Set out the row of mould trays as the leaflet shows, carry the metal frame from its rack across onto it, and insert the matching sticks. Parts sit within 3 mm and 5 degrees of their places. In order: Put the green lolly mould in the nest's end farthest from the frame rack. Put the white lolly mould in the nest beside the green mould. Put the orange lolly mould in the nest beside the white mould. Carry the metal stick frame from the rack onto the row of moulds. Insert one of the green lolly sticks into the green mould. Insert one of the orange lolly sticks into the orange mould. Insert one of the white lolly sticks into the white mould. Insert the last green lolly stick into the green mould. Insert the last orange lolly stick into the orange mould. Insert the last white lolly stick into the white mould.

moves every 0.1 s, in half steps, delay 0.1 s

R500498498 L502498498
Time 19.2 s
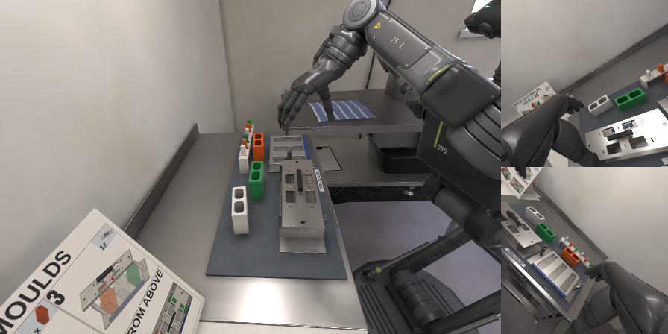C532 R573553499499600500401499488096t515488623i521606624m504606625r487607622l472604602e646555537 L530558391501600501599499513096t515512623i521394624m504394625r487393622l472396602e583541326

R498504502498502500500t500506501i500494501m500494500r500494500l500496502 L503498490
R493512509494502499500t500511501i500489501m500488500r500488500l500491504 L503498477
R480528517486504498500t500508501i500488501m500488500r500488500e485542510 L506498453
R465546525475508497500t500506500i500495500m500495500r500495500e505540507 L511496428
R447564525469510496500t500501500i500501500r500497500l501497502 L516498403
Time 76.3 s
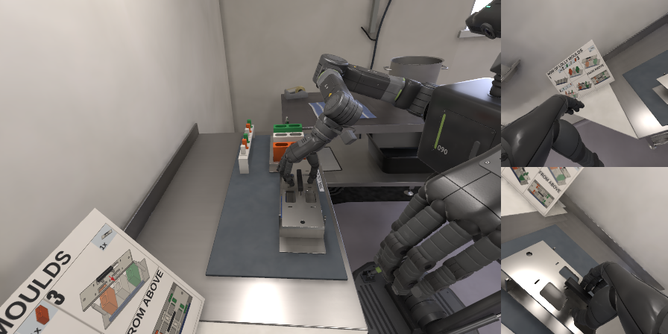C532 R528606396499600500400499495036t515518625i521569625m504570625r488571622l472601604e565551476 L548558294501600501599499513096t515512623i521394624m504394625r487393622l472396602e626560272

Rt500504500i500495500m500495500r500495500l501500500
Rt500504500i500495500m500495500r500495500l500501500
Rt500504500i500495500m500495500r500495500
Rt500505500i500495500m500495500r500495500l500499501
Rt500505500i500498500m500495500r500495500l500496502
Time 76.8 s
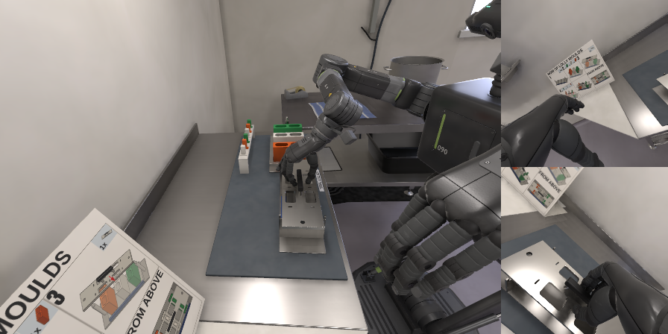C532 R528606396499600500400499495023t515524625i521561626m504562625r488563622l472602603e565551476 L548558294501600501599499513096t515512623i521394624m504394625r487393622l472396602e626560272

Rt500505500i500500499m500495500r500495500l500496502
R502498502t499505500m500495500r500495500l500498501
Rt499505500m500500499r500495500l500503499
Rt500505500r500495500l500499501
Rt500505499i500501500r500495500
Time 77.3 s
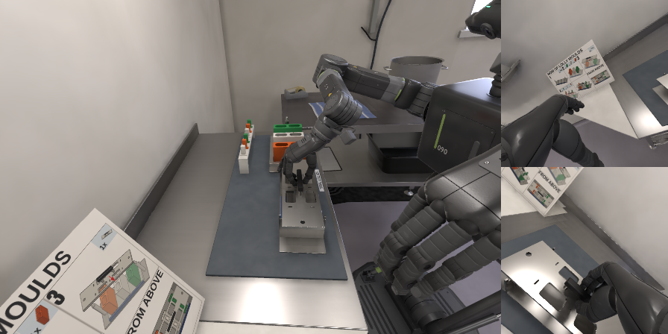C532 R527606396499600500400499495013t515531625i521561625m504557626r488556622l472600605e565551476 L548558294501600501599499513096t515512623i521394624m504394625r487393622l472396602e626560272

Rt500503499i500499500m500498500r500499499l500495503
Rt501511496i499495499m500495499l501492503
Rt502519493i499490497m500493498l501487503
Rt502522492i499490497m500493497r501496498l501485502
Ri500490496l500485500
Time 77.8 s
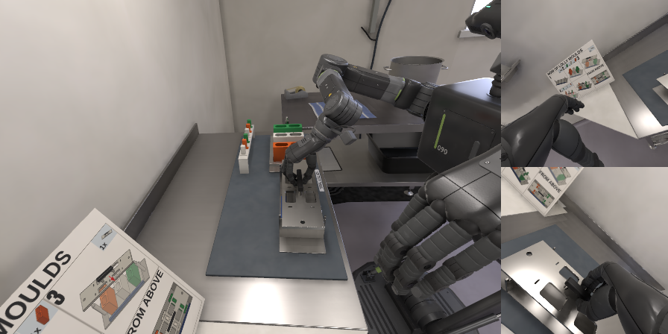C532 R528606396499600500400499495009t515534624i521560625m504557626r487555622l472588610e565551476 L548558294501600501599499513096t515512623i521394624m504394625r487393622l472396602e626560272

Rm500493496l500485498
R500488502l500485499
R502474502l500484500
R502456504e508478503
R503442508e513468504
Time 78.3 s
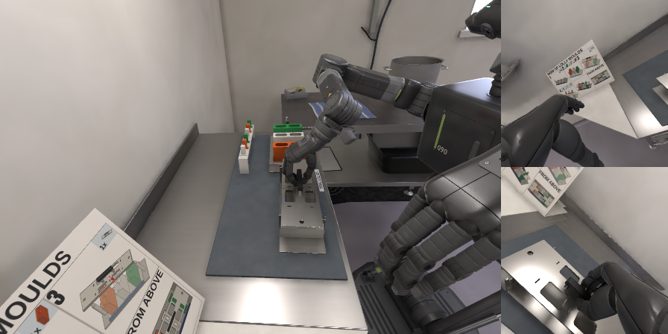C532 R528605396499600500400499495008t515535624i521559625m504557625r488555621l472560610e565549476 L547559294501600501599499513096t515512623i521394624m504394625r487393622l472396602e626560272

R504436532
R504438566498498500500
R505456600
R503476621498498500500
R504490628t499519493m501494498l500499500e552516610
